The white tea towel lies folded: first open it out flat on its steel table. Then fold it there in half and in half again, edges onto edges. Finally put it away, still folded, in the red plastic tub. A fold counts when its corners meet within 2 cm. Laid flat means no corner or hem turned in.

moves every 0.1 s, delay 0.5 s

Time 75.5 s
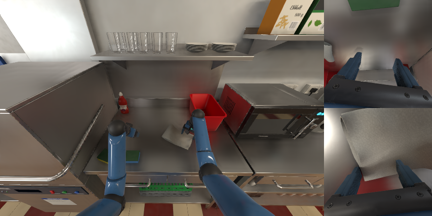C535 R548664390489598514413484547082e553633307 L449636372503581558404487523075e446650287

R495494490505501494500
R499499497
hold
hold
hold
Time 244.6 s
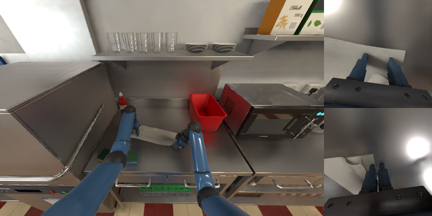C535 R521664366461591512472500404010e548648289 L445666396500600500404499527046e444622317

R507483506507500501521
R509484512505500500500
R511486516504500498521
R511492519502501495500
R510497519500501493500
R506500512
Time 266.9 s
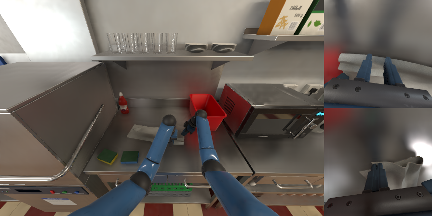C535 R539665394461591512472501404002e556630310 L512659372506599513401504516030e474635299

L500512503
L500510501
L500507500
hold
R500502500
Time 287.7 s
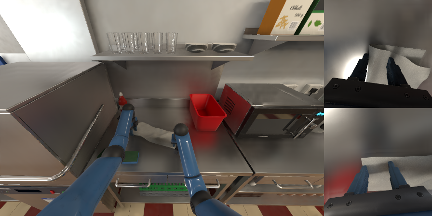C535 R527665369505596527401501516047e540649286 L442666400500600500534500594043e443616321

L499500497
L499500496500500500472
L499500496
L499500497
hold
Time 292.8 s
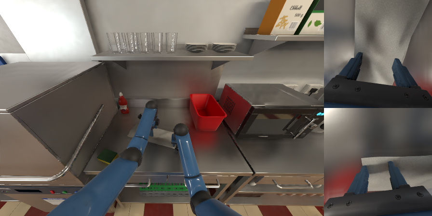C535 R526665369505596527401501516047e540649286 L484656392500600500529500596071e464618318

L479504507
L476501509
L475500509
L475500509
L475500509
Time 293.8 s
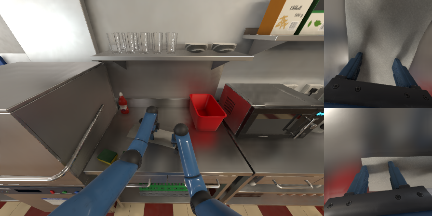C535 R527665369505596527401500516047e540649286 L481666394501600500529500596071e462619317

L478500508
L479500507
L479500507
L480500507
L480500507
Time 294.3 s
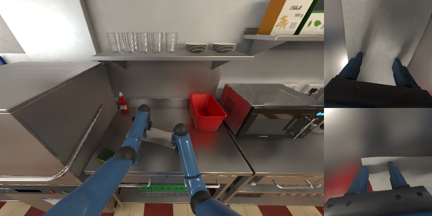C535 R526665369505596527401500516047e540649286 L467666399501600500529500596071e455617320

L479500507
L479500507
L479500508
L480499507
L488490504
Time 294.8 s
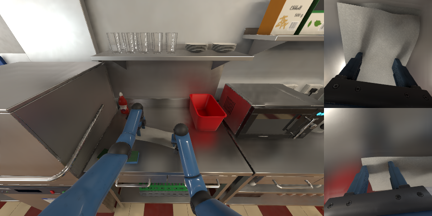C535 R526665369505596527401500516047e540649286 L456666403500600500529500596071e450612323

L496479501
L500468498
L502466495
L502478496
hold
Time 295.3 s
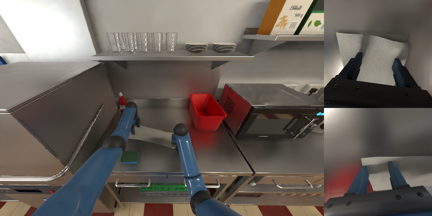C535 R527665369505596527401500516047e540649286 L444665407500600500529500596071e444605327

L500500500
hold
L500500500499498500500
R500497500 L499499500500492500500
R500493500 L497498500500486500500
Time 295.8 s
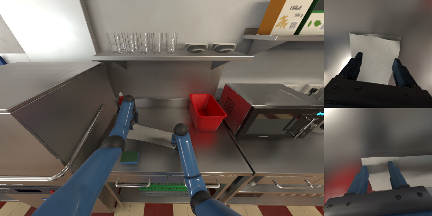C535 R526665369505596527401500516047e540649286 L443651406500600501529499596071e443606326

R500490500503499501500 L496499499500483500500
R500489499505500501500 L497498498500482500500
R500489499505500501500 L497498498500482500500
R500489500504500501500 L497498499500482500500
R501490500503500501500 L497499499500482500500
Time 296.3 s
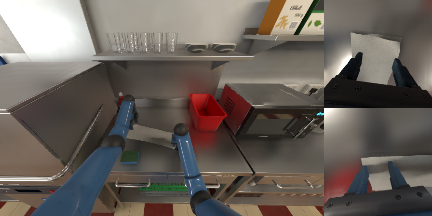C535 R526664369505596527401501516048e540648286 L443651406500600500523500597071e443605327

R502490500504500500500 L497499499500482500500
R506489498504499499500 L497500499500482500500
R511488496505497499506 L497499499500482500500
R518488494506496498500 L497499499500482500500
R523488492506495497509 L498499499500483500500
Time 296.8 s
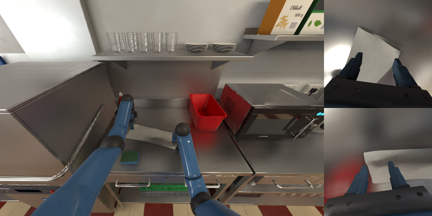C535 R526659369503594534401498515048e541649285 L441650405500600500489500599071e442606326

R525488492506495497500 L498500499500483500500
R525488492505495497504 L498501500500482500500
R525487492503495497500 L498501500500482500500
R525488492503495497504 L497500500500482500500
R525488492505495497500 L497501499500482500500
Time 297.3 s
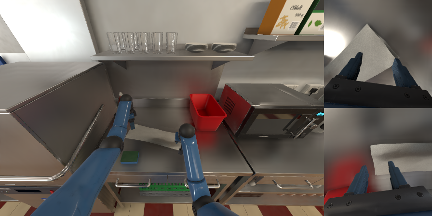C535 R532653367503591542401498511053e543651282 L439650405500600500455500589071e442606326

R526488491507494497504 L498501499500483500500
R529489491506493495500 L499501499500483500500
R531490491505493492505 L499501500500482500500
R533492491503491489500 L499502500500482500500
R535493491501490486505 L499502500500483500500
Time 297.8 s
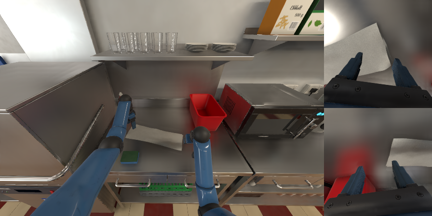C535 R545646362503586550400503501065e548653278 L438651405500600500427500569071e441606326

R536493491501491485500 L500503500500483500500
R534493492501491486500 L500503500500484500500
R521496495500495491500 L500501500500490500500
R507499498
R500500499500500499500
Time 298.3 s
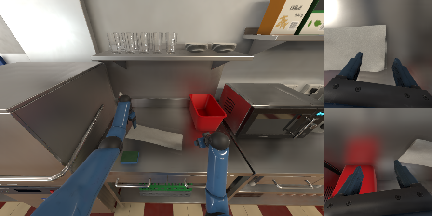C535 R562640358505580559402516487074e554655273 L437652404500600500408500540071e440607326

hold
hold
hold
hold
L501499499
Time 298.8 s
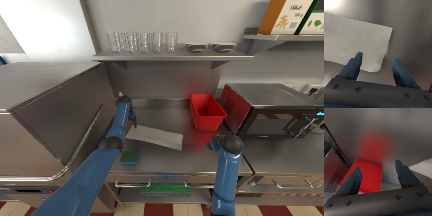C535 R575638354513578561409534476079e558656272 L437653405500600500402500519071e440607326

hold
hold
R501499499
hold
hold
L499511499500501499500
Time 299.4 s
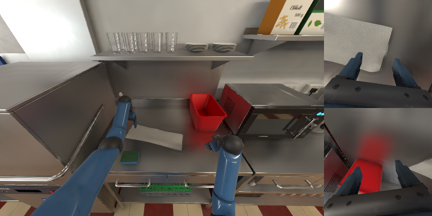C535 R575638354514578561409535476079e558656271 L437653404500600500402500519071e440607326

L499523499500501498500
L498526499499501498500
L498522500499501498500
L500516500
R500500500 L501512499
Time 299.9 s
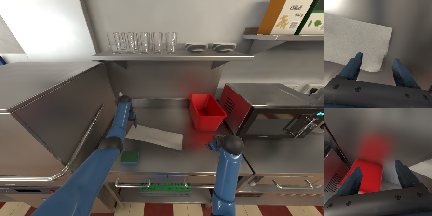C535 R576637354514578561409535476079e558656271 L437653404500600500402500519071e441607325

L501507499
L501502500501500500489
L503500499
L505500499500500500477
L507500499
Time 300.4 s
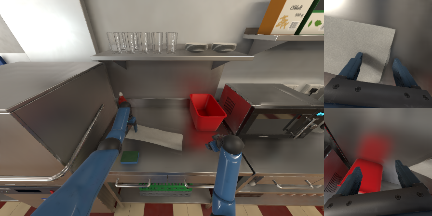C535 R576637354514578561409535476079e558656271 L437665404503600499402503521071e439608325

L507500499500500500490
L506500498500500500490
L506500498500500500490
L506500499500500500490
L505500499500500500490
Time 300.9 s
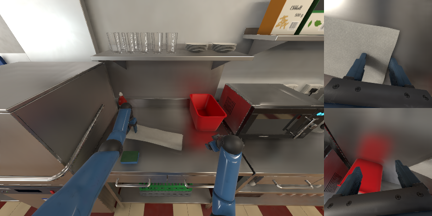C535 R576638354514578561409535476079e558656271 L439666404503600500402503520048e440610324

L504500499500500500490
L504500499500500500490
L504500499500500500492
L504500499500500500493
L504500499
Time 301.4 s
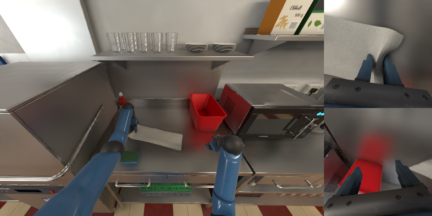C535 R576638354514578561409535476079e558656271 L442666403503600500402503521024e442611324

L504500499
hold
L501500499499500500497
hold
L500500500500500500500
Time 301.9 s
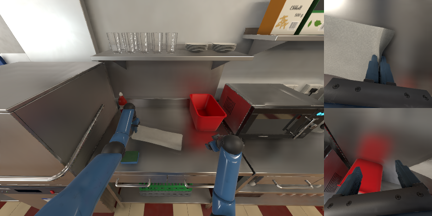C535 R576638354514578561409535476079e558656271 L444666403503600500402503520007e443612323

hold
hold
hold
hold
hold
hold
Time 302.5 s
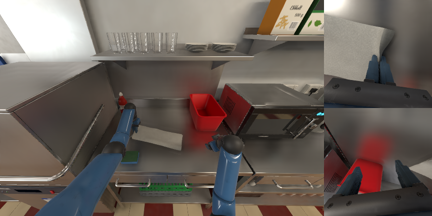C535 R576638354514578561409535476079e558656271 L445666402503600499402503521007e444612323

L504490498
L508480496
L511476496
L510477496
L506486497
hold
L500500500
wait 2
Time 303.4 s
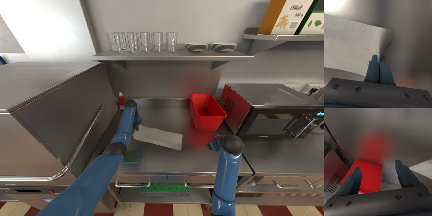C535 R576638354514578561409535476079e558656271 L449658401503600500402503521007e445613323

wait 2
L507487498508500500500
L514475496516501500500
L517471494518501500500
L519471494517500500500
L523472493516500499500
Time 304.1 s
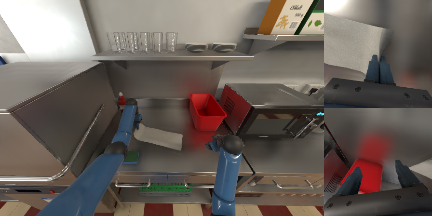C535 R576638354514578561409535476079e558656271 L450655401503600499402503521007e446613323

L529474492514501498500
L535477492511502497500
L540479490509502496500
L543484489506501496500
L544490488503501496500
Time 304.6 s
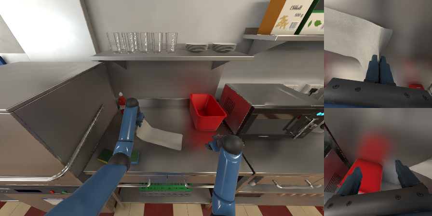C535 R576638354514578561409535476079e558656271 L457643399503597524402498522007e449625315

L544496488501501496500
L545500488499501496500
L545506488496501497500
L541510489493501499500
L525507493495501500500
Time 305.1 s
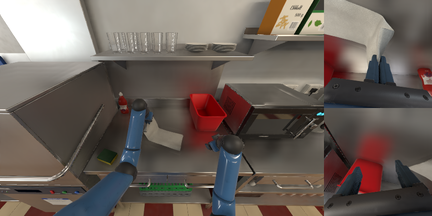C535 R576638354514578561409535476079e558656271 L477631393510590543403499523007e458631309

hold
hold
hold
hold
hold
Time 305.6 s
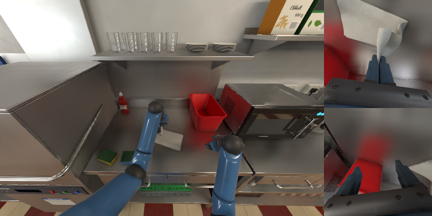C535 R576638354514578561409535476079e558656271 L501633387515591539403506525007e469630306

hold
hold
hold
hold
hold
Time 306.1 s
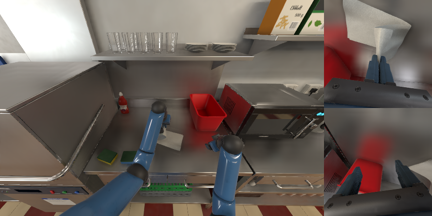C535 R576638354514578561410535476079e558656271 L503633386515591538403506525007e470630306

L511511498495503502500
L522522496490506504500
L523525495488505506500
L519523496487503507500
L514521496486502507500
L511521496485501506500
L509522496488500505500
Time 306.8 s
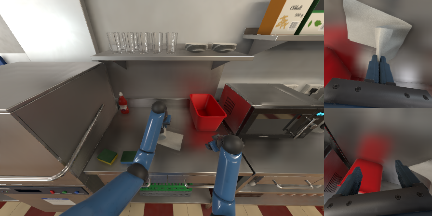C535 R576637354514578561410535476079e558656271 L505636386515593534404506527007e471629307

L507523497493500503500
L505524498496500502500
L504523498498500501510
L503514499
L501505499500500500521
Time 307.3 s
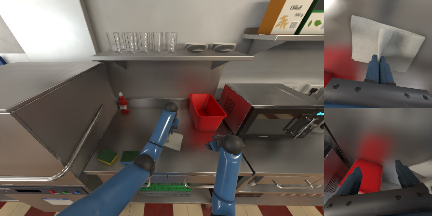C535 R576638354514578561409535476079e558656271 L515649383504600508405501531007e478618312

L500501500
L501500500
hold
L501499499
L501499499
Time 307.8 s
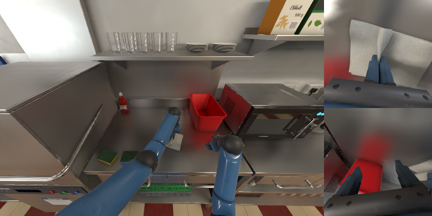C535 R576638354514578561409535476079e558656271 L517661382500600500405500531007e481615313

L503499499
L512501496
L522502492
L526502490
L527501491
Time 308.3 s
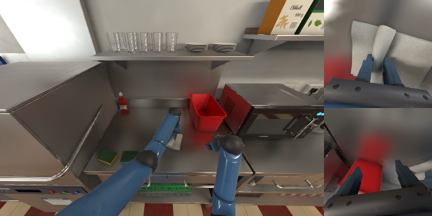C535 R576638354514578561409535476079e558656271 L518661382500600500405500531028e481615312

L523498492
L517492494501500500503
L503480499501500499500
L487468505502500498523
L474470509507500496500
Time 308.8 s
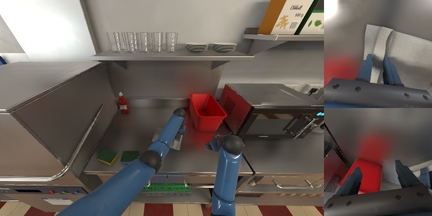C535 R576638354514578561409535476079e558656271 L526662379500600500405500531028e485613311

L466478510511500495530
L461482511512500494500
L464483512512500494500
L478490507507500497500
L493497502
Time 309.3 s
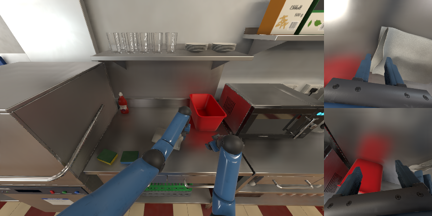C535 R576638354514578561409535476079e558656271 L531653378501600502405501531040e487611311

hold
hold
L510508504501500503503
L520515508501500506506
L524517509500500508500
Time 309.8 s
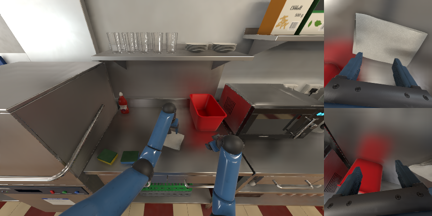C535 R576637354514578561410535476079e558656271 L514644384511597521405504531070e477624308

L525517509500501508509
L525517509500501508500
L524517509501500508500
L520516508501500506500
L516516506501500504500
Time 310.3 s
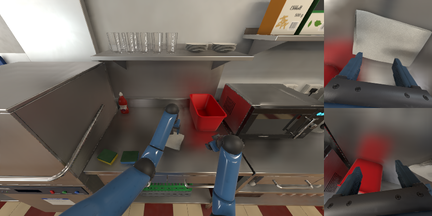C535 R576637354514578561410535476079e558656271 L518647385507597522405499531070e480622308

L509517503502500501500
L503516501503501499503
L497510501
L493503502500500500500
L492500503498500501500
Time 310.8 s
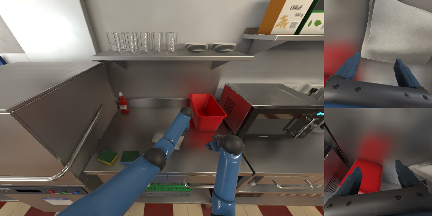C535 R576638354514578561409535476079e558656271 L531657390492597521406485532079e491606312

L493500502498500501500
L493499502
L493500501499500500495
L499496497498500500500
L506491492496499498481
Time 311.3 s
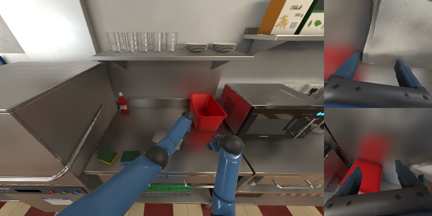C535 R576638354514578561409535476079e558656271 L532663392491597524407484532082e492605312

L504486486492499495500
L497484480489499493482
L492488477489500494500
L491493474491500495493
L490498472494500498500
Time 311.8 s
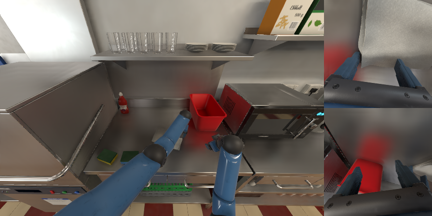C535 R576638354514578561409535476079e558656271 L529663392491597521407484532082e490604313

L489502471497500500493
L490504472503500497500
L491506475507500495500
L494510484500500500500
L497514494492500505500
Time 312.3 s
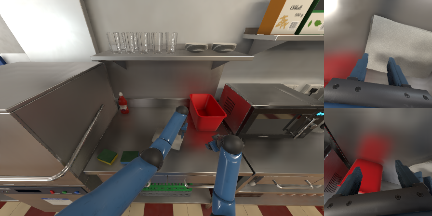C535 R576638354514578561409535476079e558656271 L528656381501600504405499533045e486611311

L500516500493500504500
L500513501498500501500
L499494501506499496500
R498499499500500501500 L496474501513499493500
R494499501500502503500 L487469502515500492500
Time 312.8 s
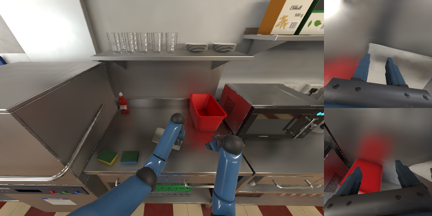C535 R576637354514578561409535476079e558656272 L523659369504600506406502533038e481629302

R490501505500505505500 L478473504515499494500
R485503509500507507500 L468478507514498496500
R482504511499508509500 L461480509512498498500
R481504511499508511500 L459481510510498499500
R481504511500509511500 L459481509509498499500
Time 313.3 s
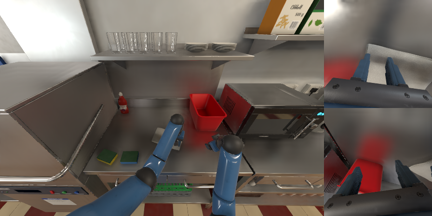C535 R575638354513578561409534476079e558656271 L522658369506599510405503532038e479631300

R480504511500509510500 L458480508509498498500
R479504512499508510500 L458481507509498498503
R476505514497509510500 L458482504510498499500
R472508516496510509500 L458483502511497499508
R468510517494510508500 L457483499510496501500
